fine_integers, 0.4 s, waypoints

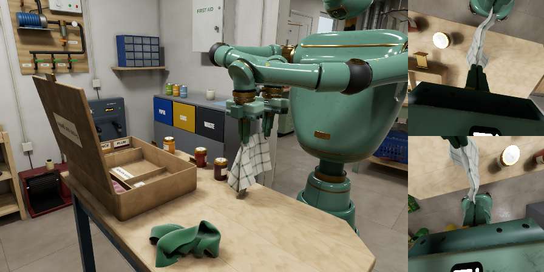R 392 -90 187, 10 0 -99, 0 -100 0, 2. L 509 -90 190, -9 0 -100, 1 100 0, 2. Base. Camera 1127 390 438, -65 -70 -30, -73 68 1
39221,-8963,18743,-31357,41,-1584,172,50862,-9033,18995,-106,-30541,-38,180,0,0,0

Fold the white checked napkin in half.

39301,-9609,15708,-31396,21,-886,65,50727,-9773,15875,27,-30402,57,29,-7,1,0
